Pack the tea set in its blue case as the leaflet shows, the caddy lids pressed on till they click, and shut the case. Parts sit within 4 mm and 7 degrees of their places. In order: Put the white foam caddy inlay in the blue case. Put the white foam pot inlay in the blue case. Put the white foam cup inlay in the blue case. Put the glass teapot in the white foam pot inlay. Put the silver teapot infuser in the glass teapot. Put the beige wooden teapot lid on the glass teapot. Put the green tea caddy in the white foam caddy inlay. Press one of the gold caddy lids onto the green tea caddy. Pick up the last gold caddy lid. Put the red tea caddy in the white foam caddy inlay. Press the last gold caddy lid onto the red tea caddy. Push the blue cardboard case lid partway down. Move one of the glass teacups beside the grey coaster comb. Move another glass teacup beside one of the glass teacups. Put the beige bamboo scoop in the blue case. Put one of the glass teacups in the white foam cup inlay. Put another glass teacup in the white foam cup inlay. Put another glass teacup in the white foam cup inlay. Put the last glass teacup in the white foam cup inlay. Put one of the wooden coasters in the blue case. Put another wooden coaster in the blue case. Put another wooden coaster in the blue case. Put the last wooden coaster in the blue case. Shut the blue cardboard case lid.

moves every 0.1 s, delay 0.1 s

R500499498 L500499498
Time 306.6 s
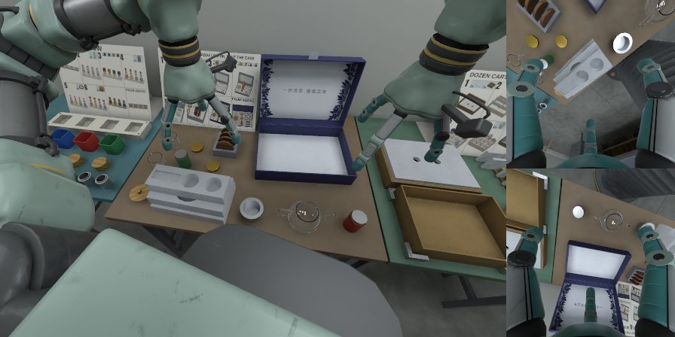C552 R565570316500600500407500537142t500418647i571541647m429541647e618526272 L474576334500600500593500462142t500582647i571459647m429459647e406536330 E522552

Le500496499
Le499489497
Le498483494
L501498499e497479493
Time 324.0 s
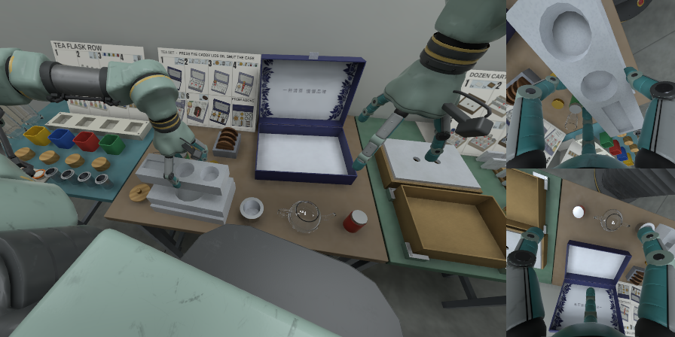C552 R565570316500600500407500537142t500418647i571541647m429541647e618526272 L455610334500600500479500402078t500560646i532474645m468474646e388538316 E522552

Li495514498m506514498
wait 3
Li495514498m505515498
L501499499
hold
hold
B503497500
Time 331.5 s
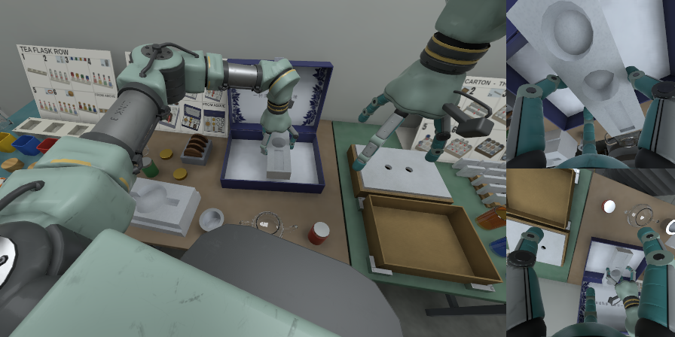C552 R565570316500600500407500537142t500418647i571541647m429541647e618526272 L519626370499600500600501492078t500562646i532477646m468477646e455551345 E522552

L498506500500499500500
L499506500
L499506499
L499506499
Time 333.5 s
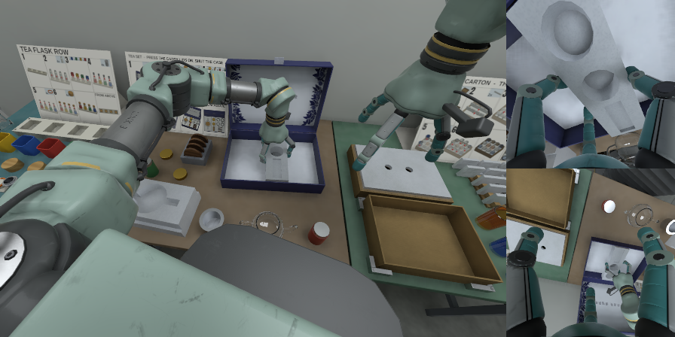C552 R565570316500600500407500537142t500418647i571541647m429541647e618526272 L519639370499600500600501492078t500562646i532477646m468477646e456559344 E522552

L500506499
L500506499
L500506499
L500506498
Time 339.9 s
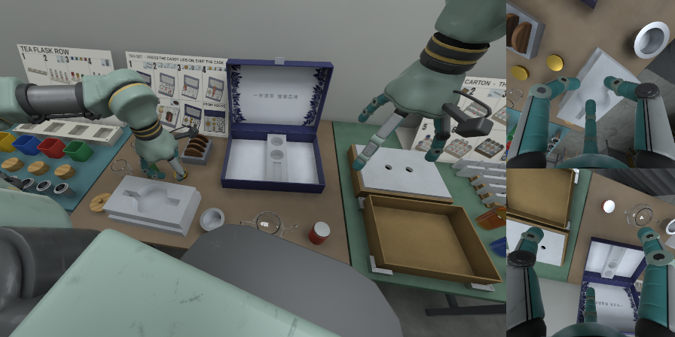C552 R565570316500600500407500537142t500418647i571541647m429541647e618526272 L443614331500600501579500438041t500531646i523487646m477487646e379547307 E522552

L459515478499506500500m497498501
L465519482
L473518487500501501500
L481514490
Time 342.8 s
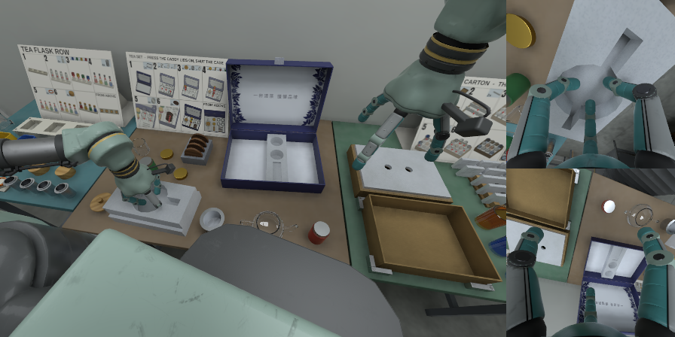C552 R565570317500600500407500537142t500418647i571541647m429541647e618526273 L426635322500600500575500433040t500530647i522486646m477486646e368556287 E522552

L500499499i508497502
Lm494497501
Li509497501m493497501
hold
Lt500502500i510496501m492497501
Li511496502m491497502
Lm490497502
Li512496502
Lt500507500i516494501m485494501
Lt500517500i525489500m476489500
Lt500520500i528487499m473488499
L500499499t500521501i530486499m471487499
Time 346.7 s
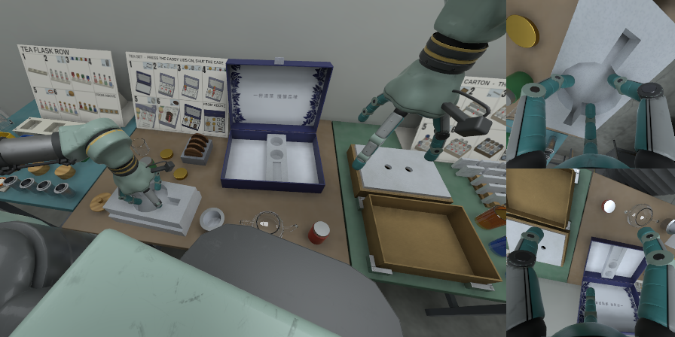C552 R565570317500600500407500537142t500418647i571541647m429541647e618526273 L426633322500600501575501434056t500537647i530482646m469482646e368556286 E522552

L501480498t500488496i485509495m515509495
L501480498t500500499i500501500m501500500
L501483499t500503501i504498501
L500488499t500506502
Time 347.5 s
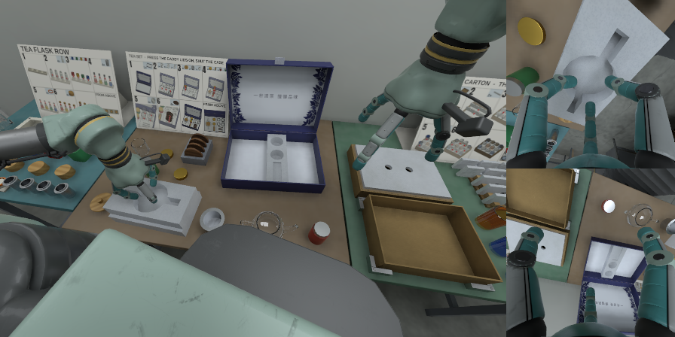C552 R565570316500600500407500537142t500418647i571541647m429541647e619526272 L426625322500600500575500433049t500533646i528484646m472483647e367556284 E522552

hold
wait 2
Lt500495502i499500502m501501502
Lt500474502i499498506m505503505
Lt500454495i488503508m509506508
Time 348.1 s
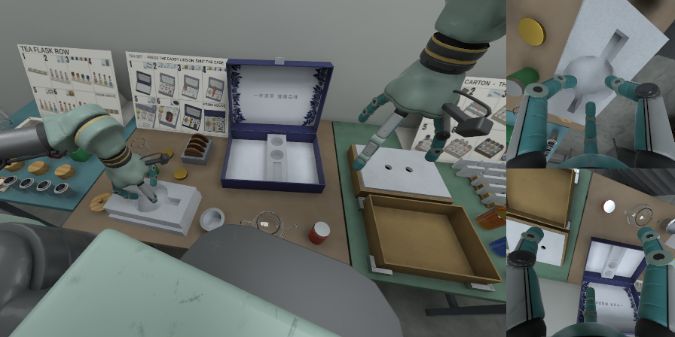C552 R565570316500600500407500537142t500418647i571541647m429541647e619526272 L426625322500600500575500433049t500532647i528484647m471483647e367556284 E522552

Lt500444483i487503507m508505507
Lt500461484i486505503m510506503
Lm507504500
Lt500493495m504503500
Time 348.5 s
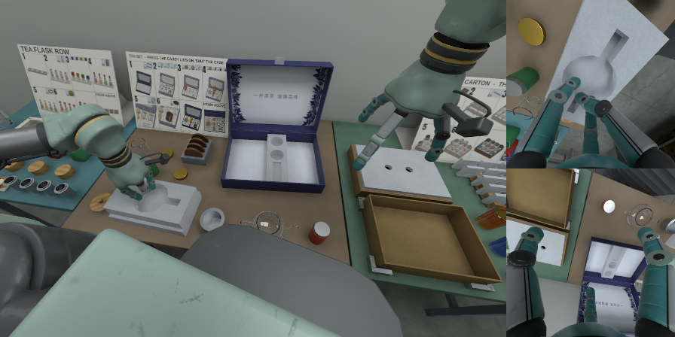C552 R565570316500600500407500537142t500418647i571541647m429541647e619526272 L426625322500600500575500433033t500475637i518485656m479488656e367556284 E522552

Lt500495496m503502500
hold
R501495498e499497501 L500495499e501497503
R501488498e499490501 L500488499e501490503
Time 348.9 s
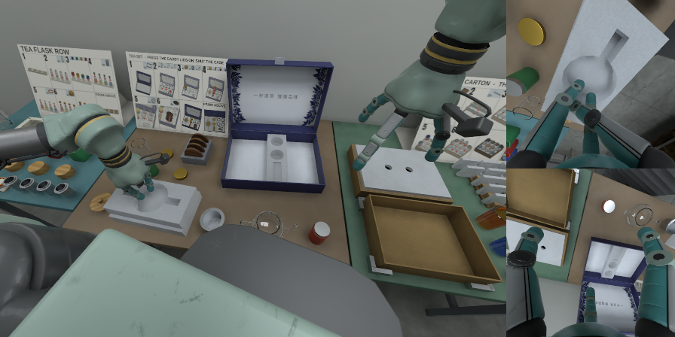C552 R565570316500600500407500537142t500418647i571541647m429541647e619526272 L426625322500600500575500433031t500467631i513488655m483491656e367556284 E522552

R501479498e499481501 L501478499e501482502
R500470498e499473501 L501470498e501475502
R500466498e498469501 L501466498e501470502
R500468499e498470501 L500468498e501470503
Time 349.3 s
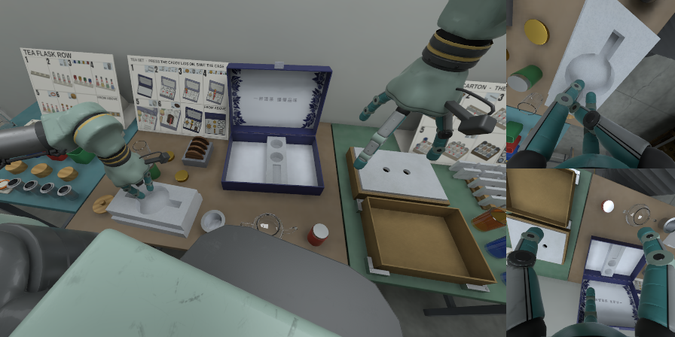C552 R565569316500600500407500537142t500418647i571541647m429541647e619525272 L426624322500600500575500433031t500466630i513488655m484492656e367557284 E522552

R501472499e499473501 L500471498e501473503
R501474499e499475501 L500473499e501473503
R501476499e500476501 L501475499e501475503
R501482498e501481502 L500481499e501475504
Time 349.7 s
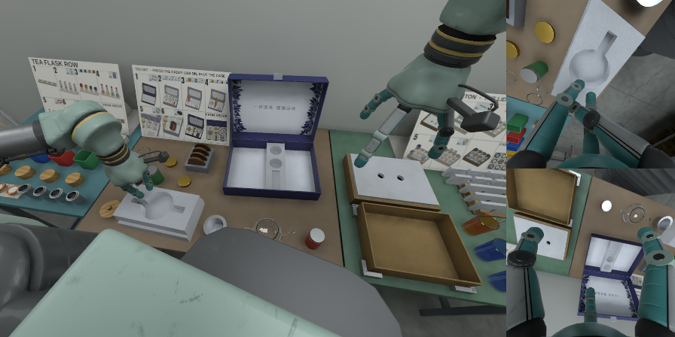C552 R565568317500600500407500537142t500418647i571541647m429541647e618524272 L426623322500600500575500433031t500466630i513488655m484492656e367556284 E522552

hold
hold
hold
hold
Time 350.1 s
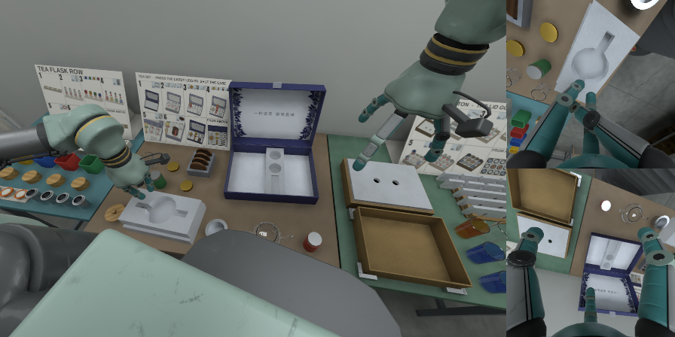C552 R565570316500600500407500537142t500418647i571541647m429541647e619526273 L426625322500600500575500433030t500466630i513488655m484492656e367556284 E522552

R500497499
L501498498
hold
Lt500510508i506497501m494497501
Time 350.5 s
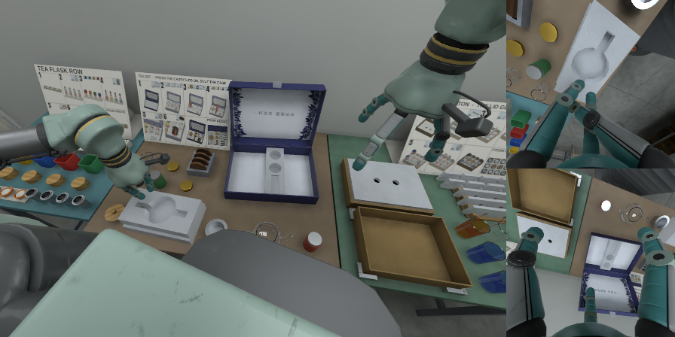C552 R565570316500600500407500537142t500418647i571541647m429541647e619526272 L426625322500600500575500433030t500466630i513488655m484492656e367556284 E522552

Lt500539522i524488501m477487501
Lt500570525i540481498m462478498
Lt500592511i547477492m455473492
Lt500574497i533484492m468481492
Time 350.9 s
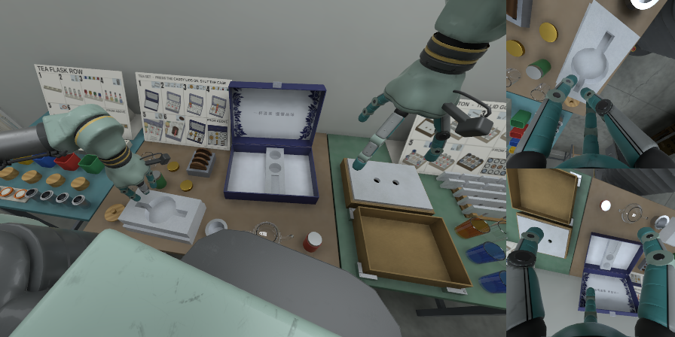C552 R565570316500600500407500537142t500418647i571541647m429541647e619526272 L426625322500600500575500433039t500503652i533478657m466481657e367556284 E522552

Lt500542492i523488492m478487492
Lt500520493m489493495
Lt500509496
R501499498 Lt500502498i501500499m500500499
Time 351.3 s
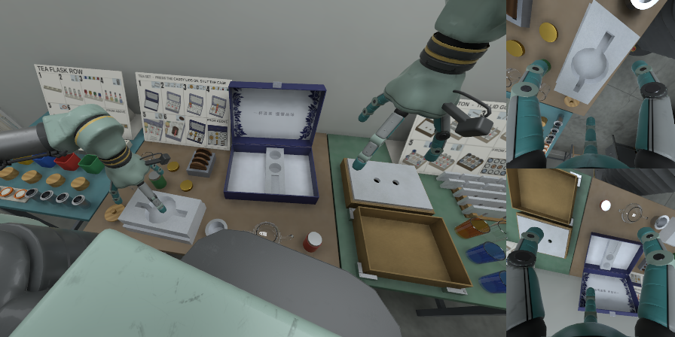C552 R565570316500600500407500537142t500418647i571541647m429541647e619526272 L426625322500600500575500433141t500577649i568460648m432461648e367556284 E522552

L500500498500496500500t500491499i492505499m508505499
L500501497500492500500t500486499i491505499m509505499
L500504495500485500500t500489499i491505499m509505499
L500505494500481500500t500493500i491505500m509505500
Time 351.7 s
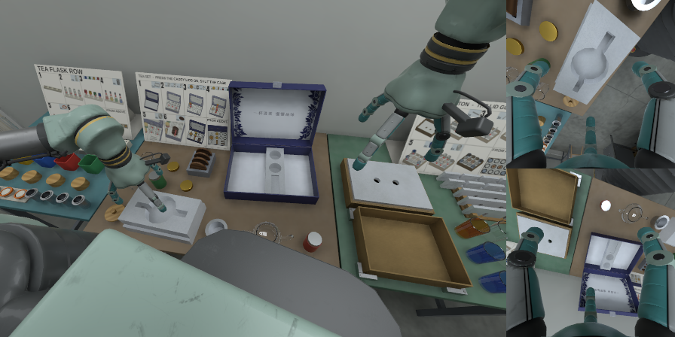C552 R565570316500600500407500537142t500418647i571541647m429541647e619526272 L426625322500600500577500436129t500572647i563464647m437464647e367556284 E522552

L499507493500477500500t500496500i490506500m510506500
L499507493500476500500t500496500i490506500m510506500
L499507494500476500500t500495500i490506500m510506500
L499507494500476500500t500493500i490506500m510506500
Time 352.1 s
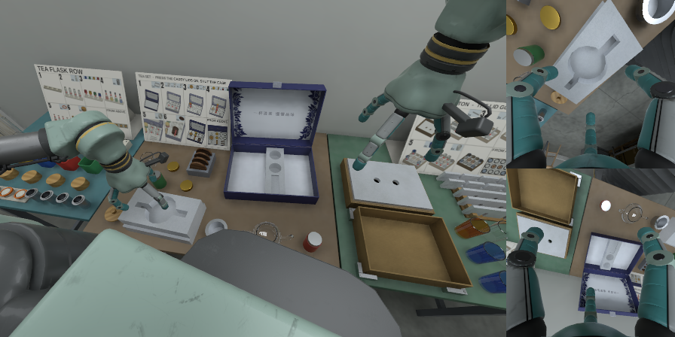C552 R565570316500600500407500537142t500418647i571541647m429541647e619526272 L425628320500600500590500457106t500564647i552470647m449470647e367557283 E522552

L499507494500476500500t500492500i490506500m510506500
L499507493500476500500t500491500i490506500m510506500
L500507493501476500500t500491500i496502500m504502500
L500507493500476501500t500492500i496502500m504502500
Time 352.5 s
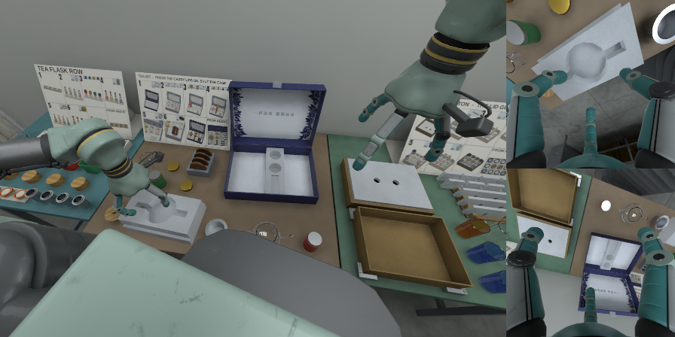C552 R565570316500600500407500537142t500418647i571541647m429541647e619526272 L425631318500600500599500483082t500554647i540477647m460477647e367557282 E522552

L499507493500475501500t500490500
L499507494500476500500t500498500i494503499m506503499
L499507494500476500500t500499500i498501500m501501500
L499507494500476500500t500497500i497502500m503502500
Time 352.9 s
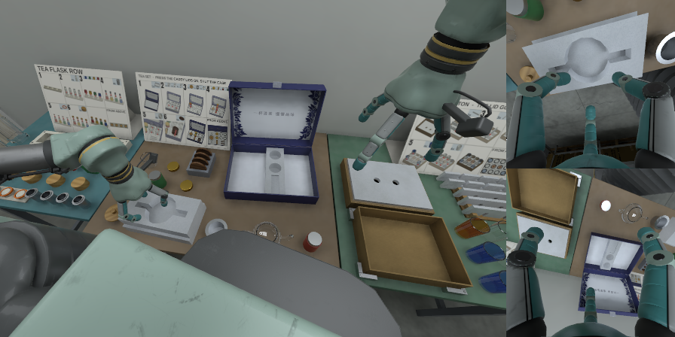C552 R565570316500600500407500537142t500418647i571541647m429541647e619526272 L425634316500600500599500512069t500544647i536479647m464479647e366557281 E522552

L499507494501476500500t500490499i491505498m509505498
L499507493501476500500t500499500i501500500m499500500e501497502
L500507493500476500500t500499500m497498500
L500507494500476500500t500502500i506497501
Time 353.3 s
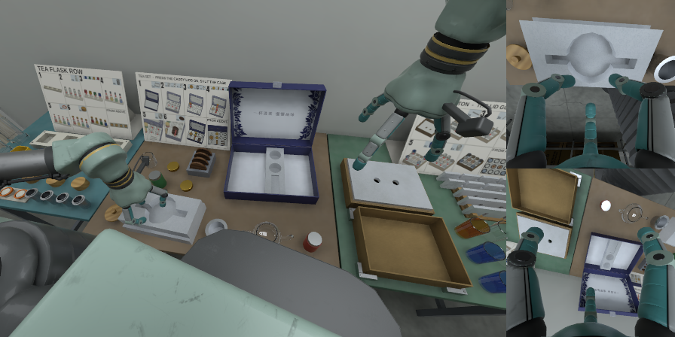C552 R565570316500600500407500537142t500418647i571541647m429541647e619526272 L424637315500600500592500539056t500539646i530483646m470483646e366557280 E522552

L500507494500475500500
L499507494500475500500
L499507493500476500500e501496504
L499507493500476500500
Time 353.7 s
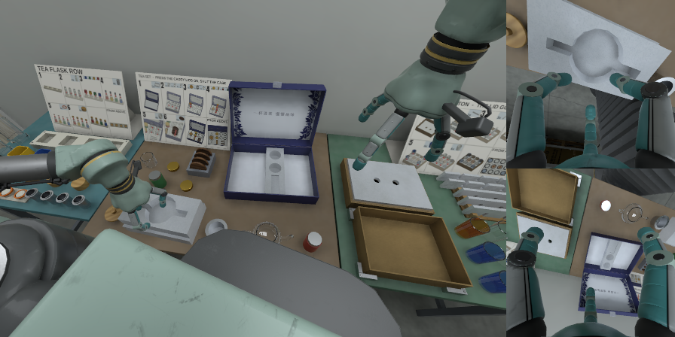C552 R565570316500600500407500537142t500418647i571541647m429541647e619526272 L424639313500600500577500564065t500541646i535480647m465480646e366557281 E522552

L499507494500476500500
L499507494501476500500
L499507494501476500500
L499507493500476500500
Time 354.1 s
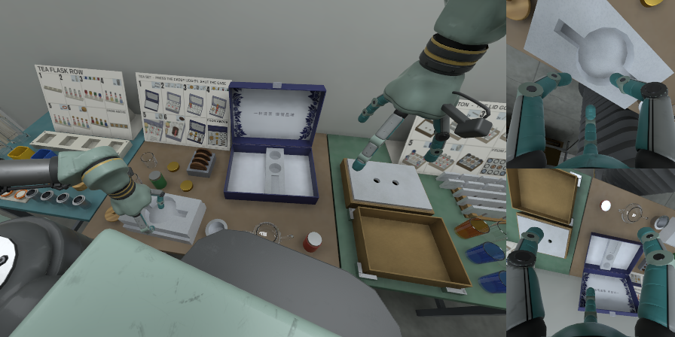C552 R565570316500600500407500537142t500418647i571541647m429541647e619526272 L423643311500600500556500583066t500541646i535480647m465480646e366556281 E522552

L500506494500477500500
L500506494500479500500
L500504495500483500500
L500503496500488500500
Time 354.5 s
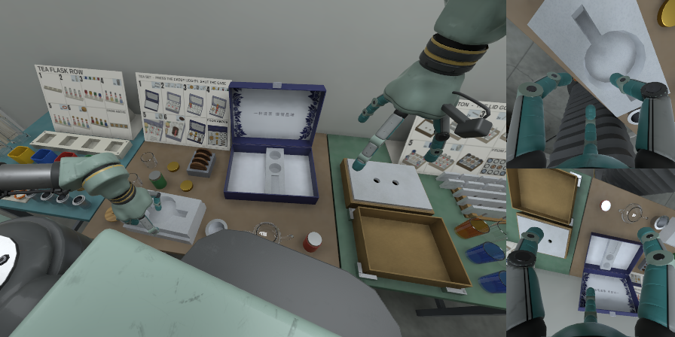C552 R565570316500600500407500537142t500418647i571541647m429541647e619526272 L423645310500600500532500595066t500541646i535480647m465480646e366556281 E522552

L500501497500492501500e501497506
hold
hold
hold
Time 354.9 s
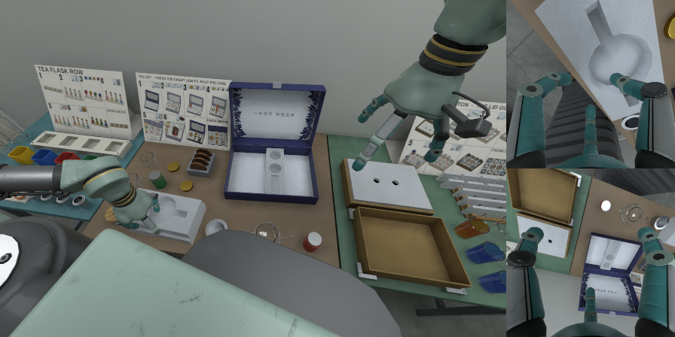C552 R565571316500600500407500537142t500418647i571541647m429541647e619526273 L423647309500600500521500598066t500541646i535480647m465480646e367556282 E522552

hold
L501506499
L500513499500501499500
L500518500
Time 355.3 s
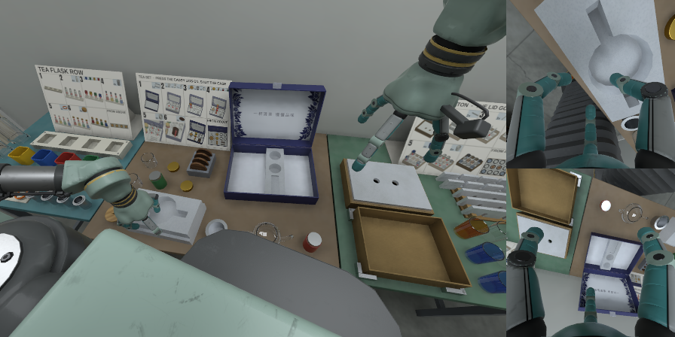C552 R565571316500600500407500537142t500418647i571541647m429541647e619526273 L423648309500600500520500598066t500541646i535480647m465480646e367556282 E522552

L500519499
L500513499
hold
hold
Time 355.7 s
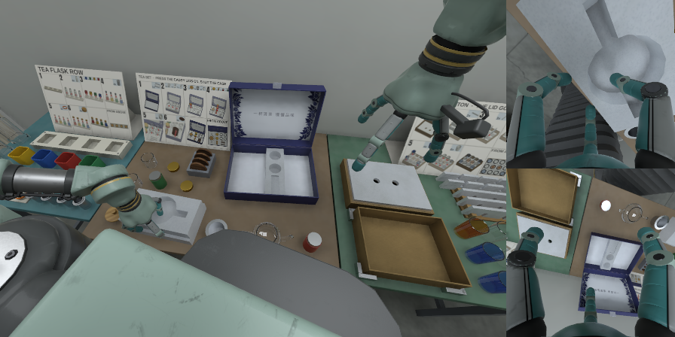C552 R565571316500600500407500537142t500418647i571541647m429541647e619526272 L423654309500600499521501598066t500541646i535480647m465480646e368557286 E522552

hold
hold
hold
Lt500496500i496502500m504502500
hold
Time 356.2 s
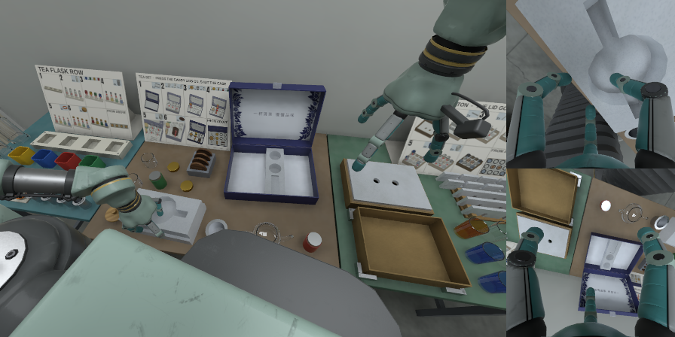C552 R565571316500600500407500537142t500418647i571541647m429541647e619526273 L423654309500600500521500598066t500541646i535480647m465480646e368557286 E522552

Lt500496500i496502500
Lt500496500i496502500m504502500
Lt500496500i496502500m503502500
Lt500496500i496502500m503502500
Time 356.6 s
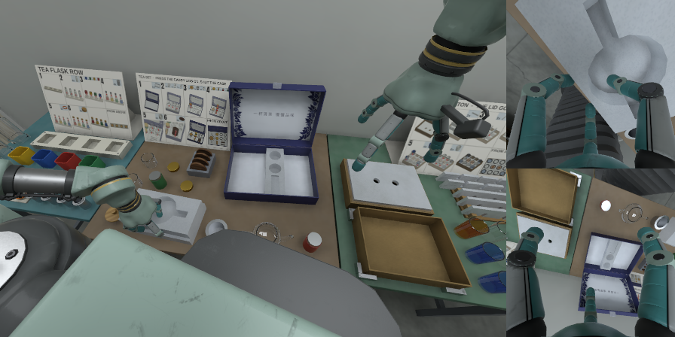C552 R565571316500600500407500537142t500418647i571541647m429541647e619526272 L423654309500600500521500598055t500535646i531482647m470482646e368557286 E522552

Lt500496500i496502500m503502500
Lt500496500i496502500m503502500
Lt500496500i496502500m503502500
Lt500496500i496503500m503502500
